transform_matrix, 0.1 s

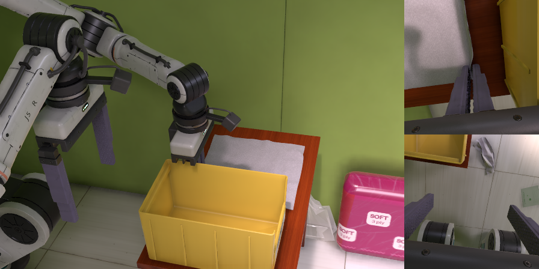R 371 32 553, 0 0 -100, 0 -100 0, 128. L 475 263 364, 0 4 -100, -3 -100 -4, 5. Camera 752 -518 1107, -26 76 -59, 96 28 -6
right matrix: 1.000 -0.001 0.001 0.371 -0.001 -1.000 0.000 0.032 0.001 0.000 -1.000 0.553; gripper: 0.128
left matrix: 1.000 -0.028 0.003 0.475 -0.028 -0.999 0.040 0.263 0.001 -0.040 -0.999 0.364; gripper: 0.005

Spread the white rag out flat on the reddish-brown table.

left matrix: 1.000 -0.028 0.003 0.475 -0.028 -0.999 0.040 0.263 0.002 -0.040 -0.999 0.366; gripper: 0.001
